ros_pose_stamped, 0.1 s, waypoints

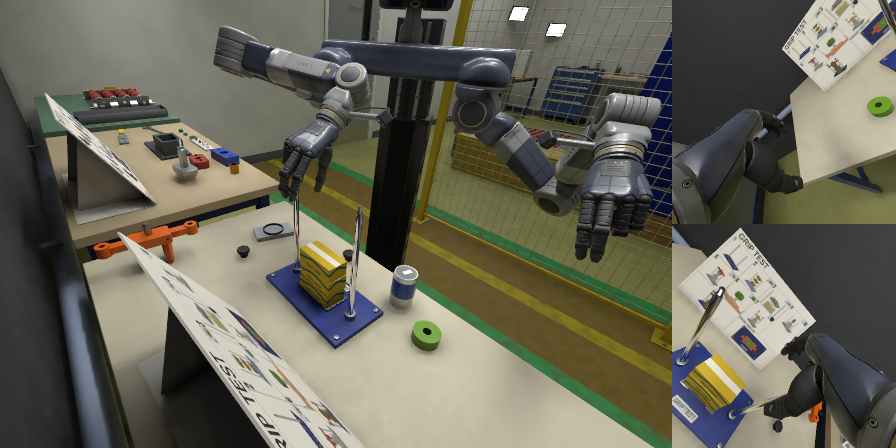R 496 -73 250, 17 -15 -97, 97 -17 20, 80, tips 15 -1 125, 24 94 125, 6 94 125, -10 40 66, -22 39 59. L 472 421 252, 29 15 -94, -92 31 -23, 73, tips 15 -3 125, 24 -90 125, 6 -91 125, -10 -40 66, -22 -39 60. Base. Camera 1007 198 517, -80 -31 -51, -39 92 5
right_pose: {position: {x: 0.4964, y: -0.0728, z: 0.2495}, orientation: {x: 0.764, y: 0.635, z: 0.020, w: 0.113}}
right_gripper: {position: 0.0796}
right_thumb: {thumb_x: 0.0149, thumb_y: -0.0006, thumb_z: 0.1246}
right_index: {index_x: 0.0240, index_y: 0.0941, index_z: 0.1254}
right_middle: {middle_x: 0.0059, middle_y: 0.0939, middle_z: 0.1254}
right_ring: {ring_x: -0.0102, ring_y: 0.0398, ring_z: 0.0662}
right_little: {little_x: -0.0217, little_y: 0.0388, little_z: 0.0593}
left_pose: {position: {x: 0.4719, y: 0.4210, z: 0.2518}, orientation: {x: -0.587, y: 0.792, z: -0.026, w: 0.164}}
left_gripper: {position: 0.0727}
left_thumb: {thumb_x: 0.0146, thumb_y: -0.0027, thumb_z: 0.1246}
left_index: {index_x: 0.0237, index_y: -0.0903, index_z: 0.1253}
left_middle: {middle_x: 0.0061, middle_y: -0.0906, middle_z: 0.1250}
left_ring: {ring_x: -0.0098, ring_y: -0.0400, ring_z: 0.0657}
left_little: {little_x: -0.0216, little_y: -0.0391, little_z: 0.0599}
base: {forward: 0.0000, left: 0.0000, turn_left: 0.000}

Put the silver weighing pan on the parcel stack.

right_pose: {position: {x: 0.4920, y: -0.0873, z: 0.2534}, orientation: {x: 0.735, y: 0.669, z: 0.063, w: 0.091}}
right_gripper: {position: 0.0794}
right_thumb: {thumb_x: 0.0150, thumb_y: -0.0005, thumb_z: 0.1246}
right_index: {index_x: 0.0240, index_y: 0.0943, index_z: 0.1254}
right_middle: {middle_x: 0.0059, middle_y: 0.0941, middle_z: 0.1254}
right_little: {little_x: -0.0214, little_y: 0.0387, little_z: 0.0593}
left_pose: {position: {x: 0.4718, y: 0.4219, z: 0.2518}, orientation: {x: -0.587, y: 0.794, z: -0.026, w: 0.158}}
left_gripper: {position: 0.0725}
left_index: {index_x: 0.0237, index_y: -0.0905, index_z: 0.1253}
left_middle: {middle_x: 0.0060, middle_y: -0.0907, middle_z: 0.1250}
left_ring: {ring_x: -0.0098, ring_y: -0.0392, ring_z: 0.0649}
left_little: {little_x: -0.0215, little_y: -0.0391, little_z: 0.0600}
base: {forward: 0.0001, left: 0.0000, turn_left: 0.000}
